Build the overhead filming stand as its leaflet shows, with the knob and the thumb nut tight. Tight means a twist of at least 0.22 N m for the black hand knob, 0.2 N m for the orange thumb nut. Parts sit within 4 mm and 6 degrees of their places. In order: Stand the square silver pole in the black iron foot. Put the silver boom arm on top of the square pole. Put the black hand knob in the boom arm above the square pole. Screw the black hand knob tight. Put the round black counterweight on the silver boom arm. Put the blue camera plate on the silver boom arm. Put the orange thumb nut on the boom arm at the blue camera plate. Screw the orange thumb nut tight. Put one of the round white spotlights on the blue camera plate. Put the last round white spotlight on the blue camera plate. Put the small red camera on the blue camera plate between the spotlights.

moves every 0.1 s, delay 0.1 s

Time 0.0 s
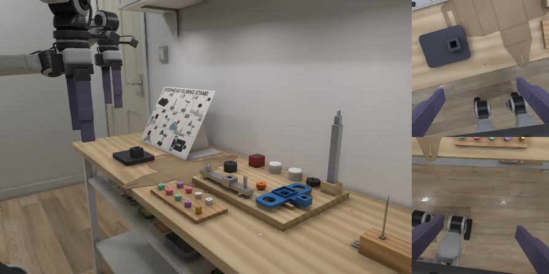C513 R429536409500600501551501414128e413454337 L418532505501600501550500413128e355496532

hold
B501500497
B505500489
B510500478
B515500467
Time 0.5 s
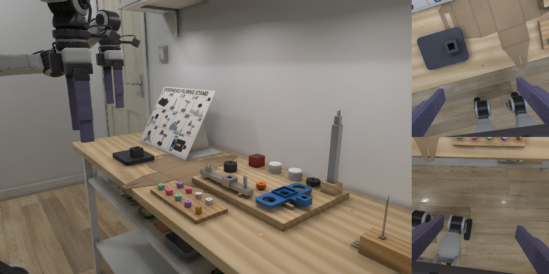C513 R430536407500600501548501412128e412454335 L422532502501600501547500412128e361496532

L501501499 B519499457
R500500499 L501500499 B523499448
L501500499 B526498440
B529498434
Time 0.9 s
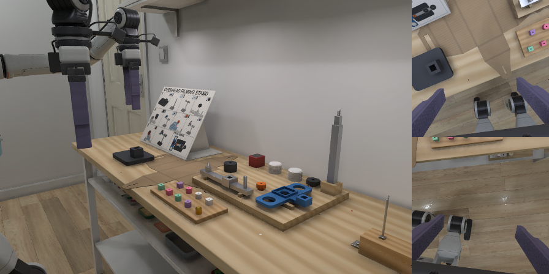C513 R437536391500600501531501405128e406454326 L446532487501600500530500405128e387496528

B531498429
R500500499 B532498426
B533498424
L500500499 B533498424
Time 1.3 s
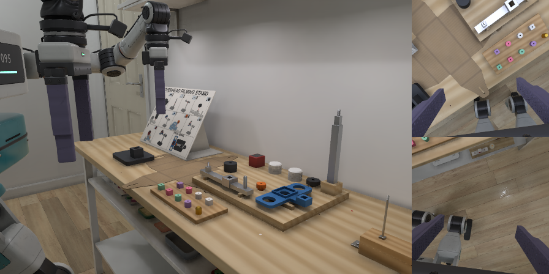C513 R440536374501600501511501401128e396454314 L469532465501600500510500400128e423496516

B532497425
B531497429
B529498434
B526499440
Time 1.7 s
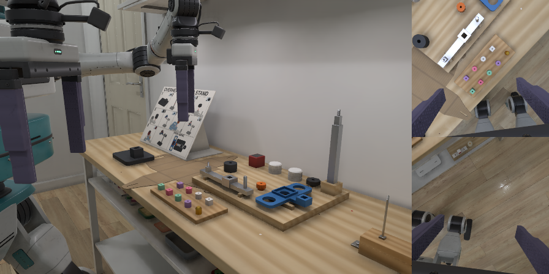C513 R439536352501600501487501401128e383454305 L490532433501600500485500401128e455495496

R500500501 B523499447
B519499455
B515500465
L500499501 B511500476
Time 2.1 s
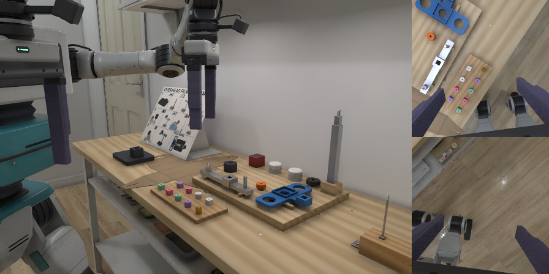C513 R437536341501600501474501403128e374454302 L497532415501600500473500404128e472495480

L500499502 B506500487
R501500501 L500500502 B501500498
B499500505
B500500511
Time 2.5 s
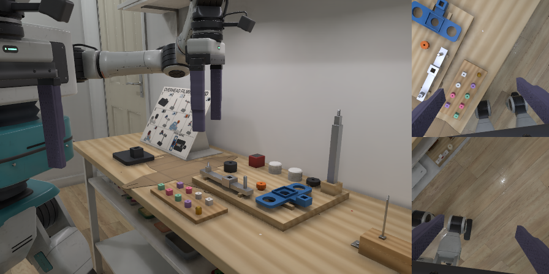C513 R437536340501600501473501404128e374454302 L498532414501600500472500404128e475496478

B501500516
B500500521
B500500527
B500500533
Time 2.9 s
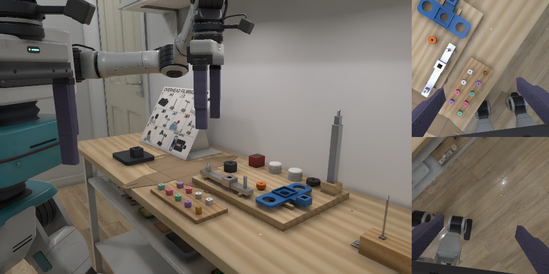C513 R443536345501600501480501402128e382453302 L499532423501600500478500402128e471496485

B500500538
L500500501 B500500542
B500500547
R500500501 B500500552
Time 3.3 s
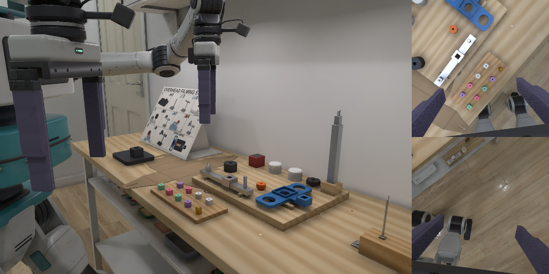C513 R454536357500600501495501400128e398453305 L497532443501600500493500400128e462496498

B500500556
B500500560
B500500564
L500500501 B500500568
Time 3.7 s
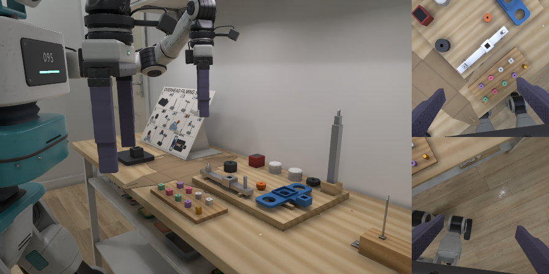C513 R466536375500600501514501401128e420453313 L492532467501600500513500401128e447496515

B500500571
B500500574
B500500576
B500500578
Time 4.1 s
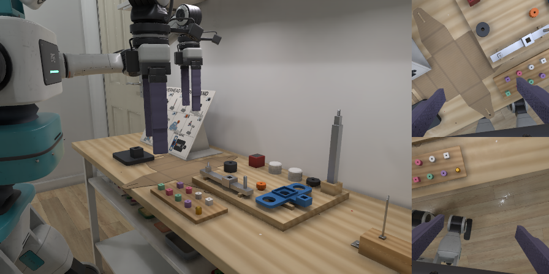C513 R474536395500600501534501406128e445453328 L481532491501600501532500405128e425496530

R501500501 B500500580
B500500581
B500500582
B500500583
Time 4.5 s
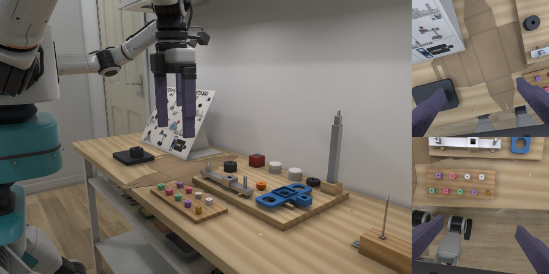C513 R479536423500600501556501417128e467453350 L461532518501600501555500417128e397496541

B500500583
B500500583
B500500583
B500500582
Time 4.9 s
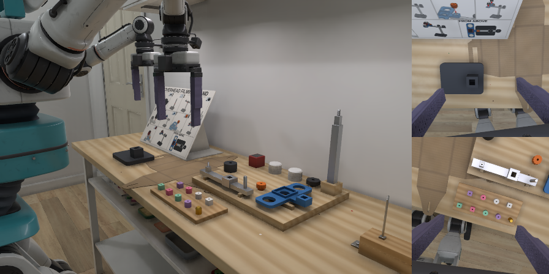C513 R476536452500600500576501435128e484453378 L434532538501600501575500434128e366496544

B500500580
B500500578
B500500576
B500500574
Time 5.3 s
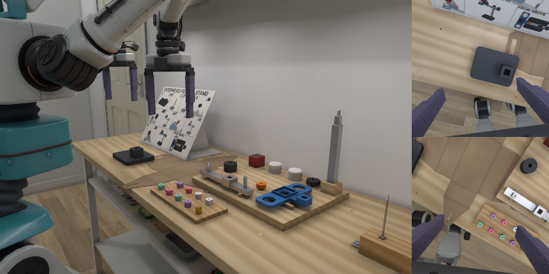C513 R466536477500600500589501455128e492453408 L405532551501600501589500454128e337496540

B500500571
R500500499 B500500568
B500500565
B500500561
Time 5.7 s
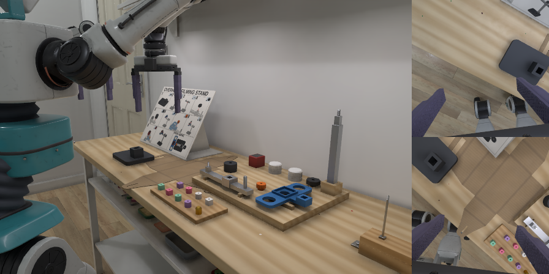C513 R451536498500600500597501478128e493453434 L374532556500600501597500476128e313496530

B500500557
L501500500 B500500552
B500500548
B500500543
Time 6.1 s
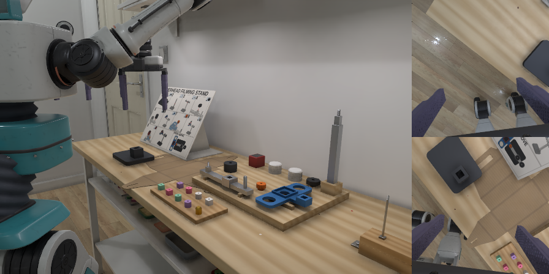C513 R440536509499600500600501492128e490453455 L356532555500600501600500490128e297496520

B500500538
B500500533
R501500500 B500500528
B500500523
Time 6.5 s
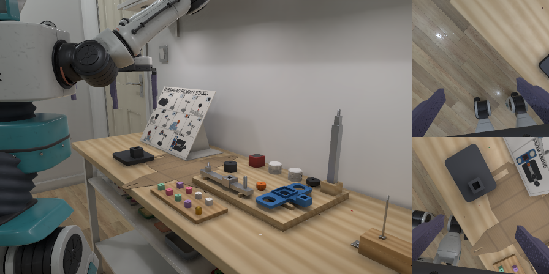C513 R431536516499600500600501502128e486453467 L342532553500600501600500501128e288496512

L501500500 B500500517
R501500499 B500500511
L501500500 B500500505
hold
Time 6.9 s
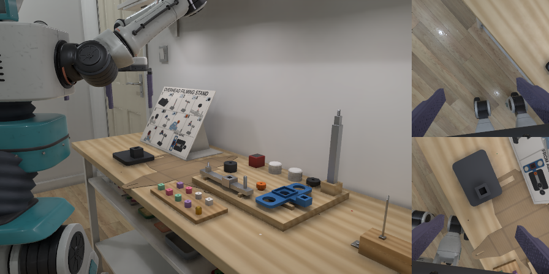C513 R428536518499600500600501506128e485454471 L337532552500600501600500505128e285496509

hold
hold
hold
Re497494498
Re491486495
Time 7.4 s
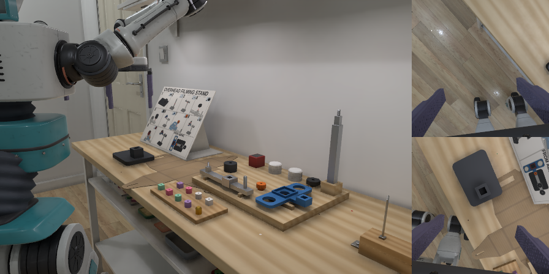C513 R428536518499600500600501506128e484453471 L338532552500600501600500505128e285496509

Re487481493
Re484480492
R505499498500500500482e487481487
R520495490500502500500e504493475
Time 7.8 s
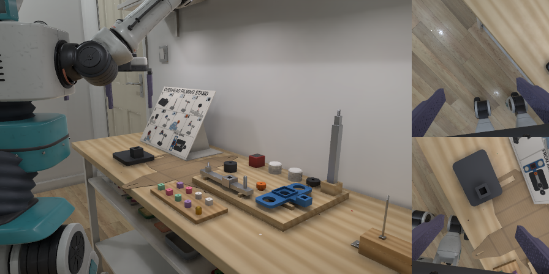C513 R429536518499600500600501506128e478444467 L337532552500600501600500505128e285496509

R537492482501506500500e523508462
R550496477501513500500e532521453
R555500475501520499500e530527449
R554501475502526499500e520524447
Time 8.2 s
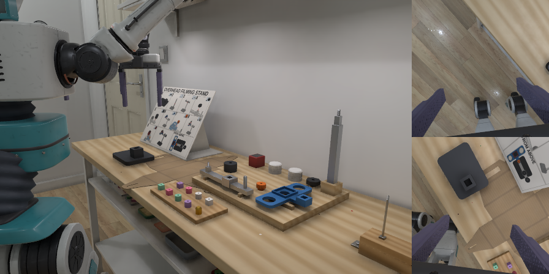C513 R446535510499600502600502491110e491452446 L338532552500600501600500505128e285496509

R554501475502530498500e507513447
R556502473501532497500e497507448
R557502472501533497500e489501451
R557501471501533497500e483496456
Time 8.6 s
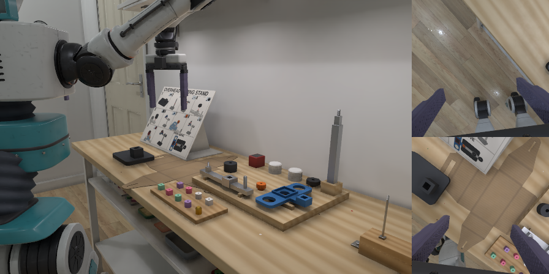C513 R470535500501600506586502448110e491457422 L338532552500600501600500505128e285496509

R558500470501533497500e486503462
R561501470501533496500e494514468
R564501471500533496500e499519475
R563502472500533496500e498513484
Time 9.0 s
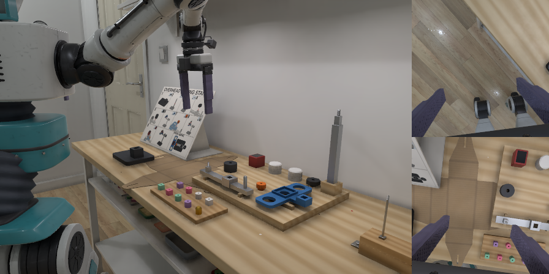C513 R496536487507600506550502414110e488463407 L338532552500600501600500505128e285496509

R561503472499534496500e495502491
R559502470499534496500
R559501468499533496500
R559502469499533496500
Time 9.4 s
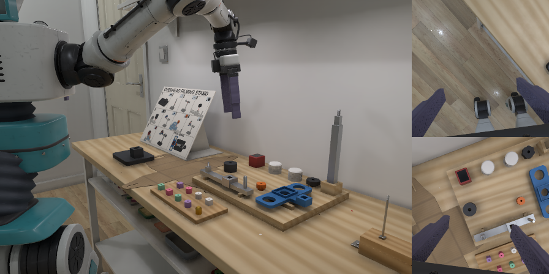C513 R522537475512599501502501400110e486463405 L337532552500600501600500505128e285496509

R558503470499533496500
R557503469498533496500
R557502467498533496500
R555502470498532496500
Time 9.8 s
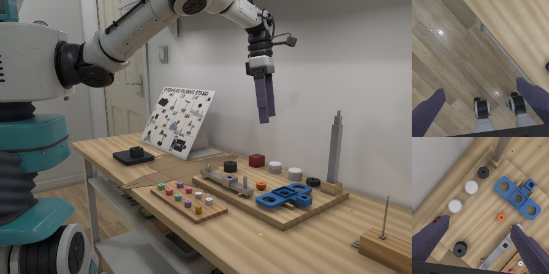C513 R551539460514599492448500415110e490463411 L338532552500600501600500505128e285496509

R552503474497529496500
R551505476498522497500
R550506477498515498500
R542507481499509498500
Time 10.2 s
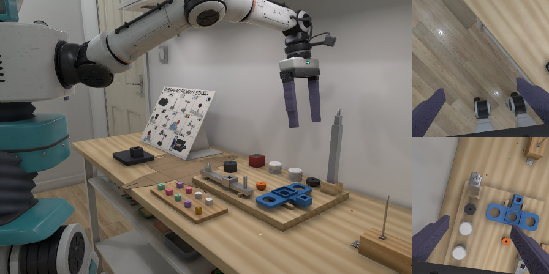C513 R573542449512598485422499437110e499472424 L338532552500600501600500505128e285496509

R531508486499504498500
R517504491
hold
R502499499
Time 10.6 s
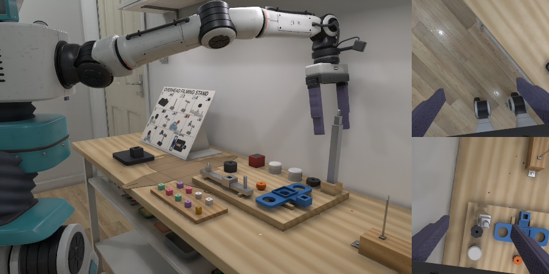C513 R581544445512598484420500440110e502478431 L338532552500600501600500505128e285496509

hold
hold
hold
R501510495500501499460
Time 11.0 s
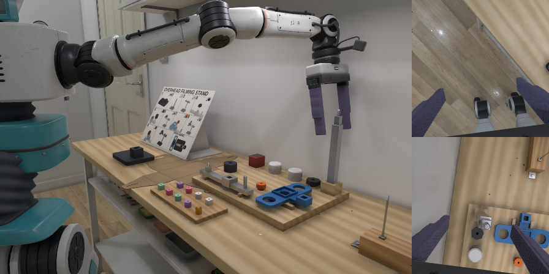C513 R582544445513598483420500440110e502478431 L338532552500600501600500505128e285496509

R502520491500501499460
R502523493500500500460
R501523497500499500460
R500522499500500500464
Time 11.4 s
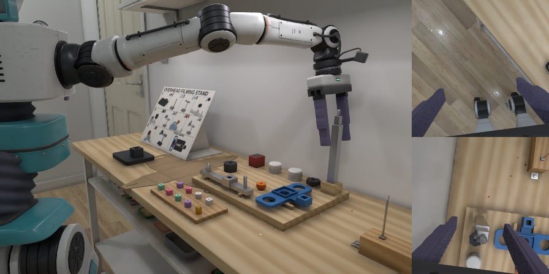C513 R582555442514598483420501440070e503481428 L338532552500600501600500505128e285496509

R500518499
R501510500500500500500
R500503500
hold
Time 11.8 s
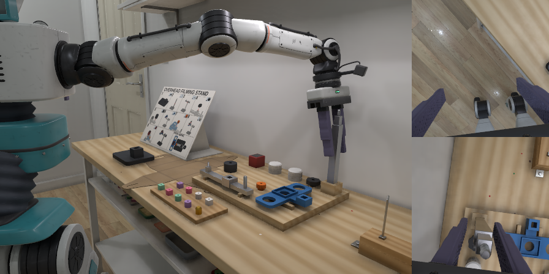C513 R583559442513598483420501440047e503483429 L338532552500600501600500505128e285496509

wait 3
R500500500500500500460
R500500500500500500460
R500500500500500500460
R500500500500500500460
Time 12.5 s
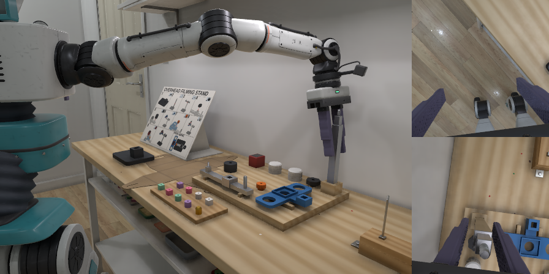C513 R582559442513598483420501440021e503482429 L338532552500600501600500505128e285496509

R500500500500500500479
hold
R500493500
R501481499
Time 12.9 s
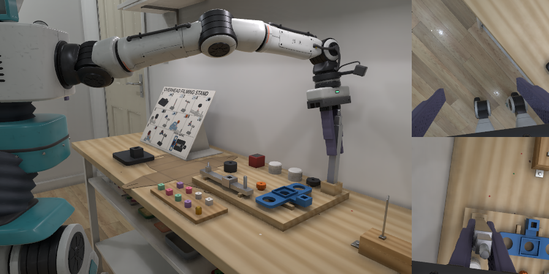C513 R582558442513598483420501440020e503482429 L338532552500600501600500505128e285496509

R501474498
R501476499
R501483500
hold
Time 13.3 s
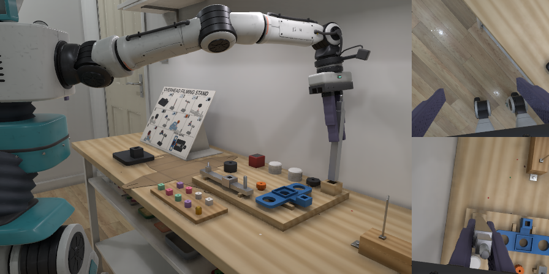C513 R583548442513598483420501440020e503480429 L338532552500600501600500505128e285496509

hold
hold
R484493509500498500500
R468487518500495500500e485470474
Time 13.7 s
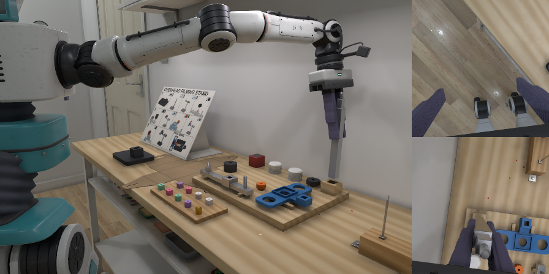C513 R580547444514598483421501439020e501477426 L338532552500600501600500505128e285496509

R457487523500489500500
R452491528501482501500
R449495532501474501500
R447497534500467501500
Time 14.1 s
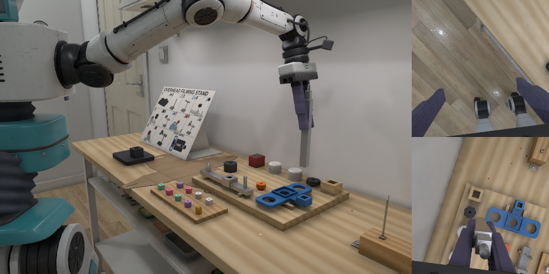C513 R560543455519597488440501420020e492465413 L338532552500600501600500505128e285496509

R446496534500464501500
R446495533500463502500
R447495532500462502500
R446496532500462501500
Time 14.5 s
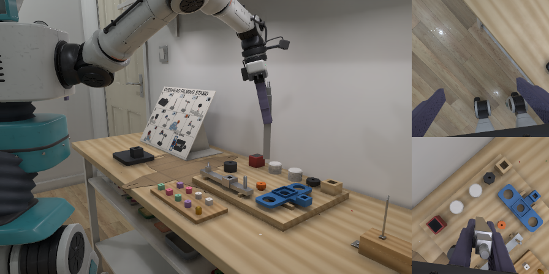C513 R536541470522597499492500400020e486462405 L338532552500600501600500505128e285496509

R445498533500462501500e500511489
R446498534500462501500e508520494
R447498536500462501500e511518502
R448498537500462501500e513513510
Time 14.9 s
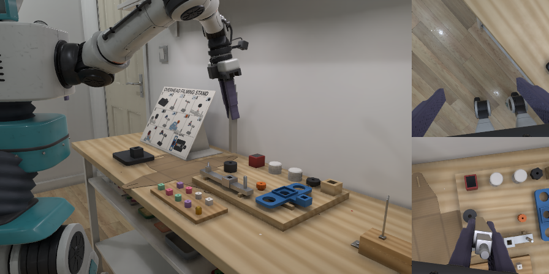C513 R511540484520597510548500412020e488468403 L338532552500600501600500505128e285496509

R445500536500462501500e515511515
R443502533500463501500e517512520
R444503532500463501500e520514527
R445502535501462501500e523517537
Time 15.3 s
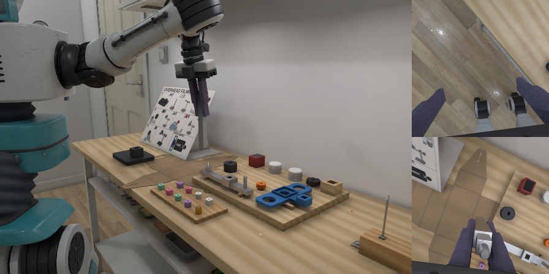C513 R483540500509598519591500459020e496473413 L338532552500600501600500505128e285496509

R445502536501462501500e523522547
R445503535500463500500
R447504533500464500500
R449504532500465501500
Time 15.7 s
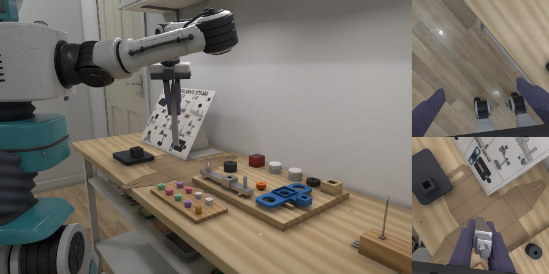C513 R462542513499598521600499509020e505486438 L338532552500600501600500505128e285496509

R449503530500467502500
R449502528501470501500e488549572
R450502527501475500500e479536567
R450504526501482500500e473527562
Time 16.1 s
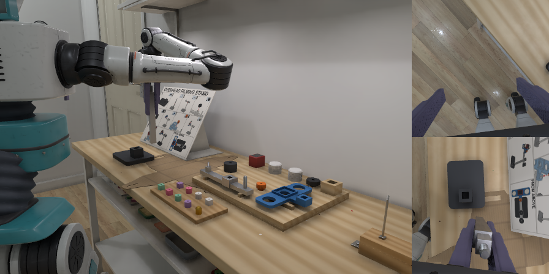C513 R437543527488598518583500555020e500507470 L338532552500600501600500505128e285496509

R458509521501490500500e477515544
R472513515501496500500e486505523
R486511508
R495505503500500501500
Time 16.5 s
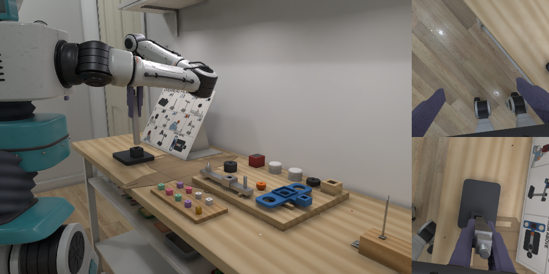C513 R426547532487598517580500560020e492512484 L338532552500600501600500505128e285495509

hold
hold
hold
R502502497
R503505495
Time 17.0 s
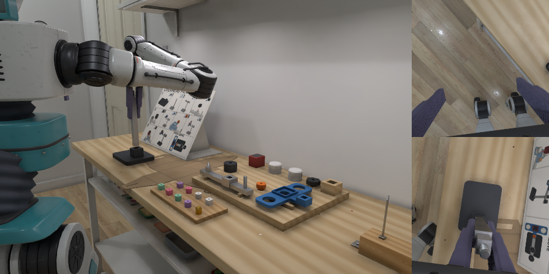C513 R426548532487598517580500560020e493512483 L338532552500600501600500505128e285496509

R501507497
R500508499
R500508500
R500508500
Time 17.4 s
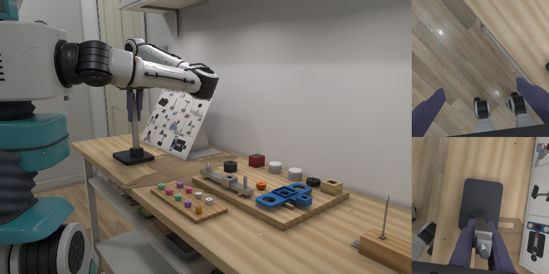C513 R427552531487598517580500560020e494513481 L338532552500600501600500505128e285496509

hold
R500501499
hold
hold
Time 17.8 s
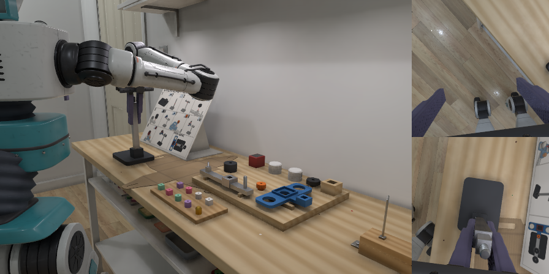C513 R427553531487598518580500560020e494513481 L338532552500600501600500505128e285495509

R501507500
R502514500
R501513500
R501511500
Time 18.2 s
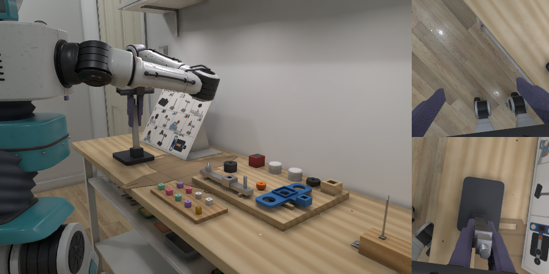C513 R427556531486597518580501560020e495514479 L338532552500600501600500505128e285495509

R501510500
R502508500
hold
hold
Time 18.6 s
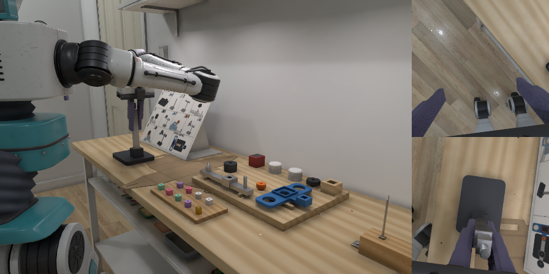C513 R427559531486597518580500560020e495515478 L337532552500600501600500505128e285495509

hold
R501505500500500500530
hold
hold
hold
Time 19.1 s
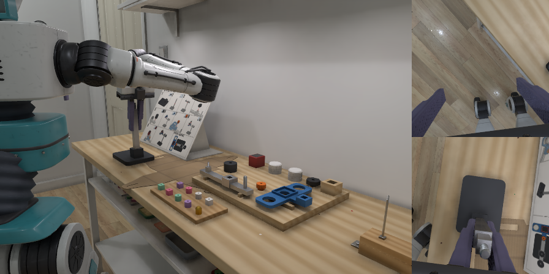C513 R427560531487598518580500560030e495515478 L337532552500600501600500505128e285496509

hold
R500499500
hold
hold
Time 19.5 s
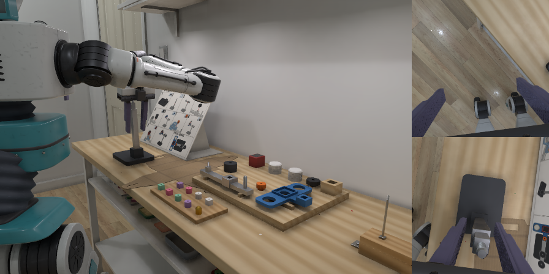C513 R427560531486597518580500560050e495515478 L338532552500600501600500505128e285495509

R512493483
R525486467499500499512
R536488459498500499500
R542494457496499498500
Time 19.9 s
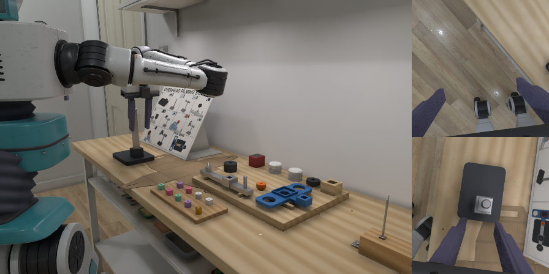C513 R437556520487598517580500560050e503505462 L338532552500600501600500505128e285496509

R546499454494499496500
R547502453493500495500e500449432
R546504454493501495500e491456438
R545504455493501495500e485463445
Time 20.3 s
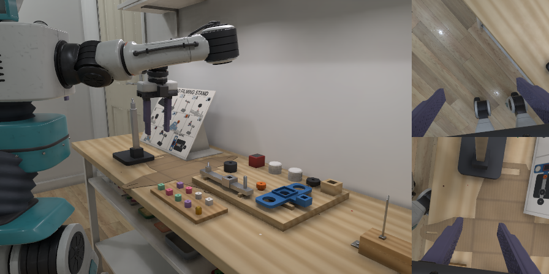C513 R458557499494600508580500560062e504483432 L338532552500600501600500505128e285496509

R546505455492500495500e481469451
R547506455492500495500
R548507455492500494500
R547508455493500494500
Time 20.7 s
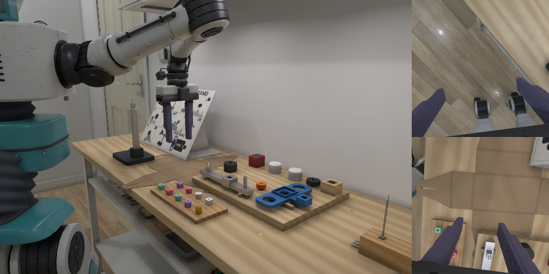C513 R479560479501600497580501560062e494470412 L338532552500600501600500505128e285496509

R547509455493500494500
R547510456492500494500
R546512458493500495500e487494486
R543513462495500496500e490498488
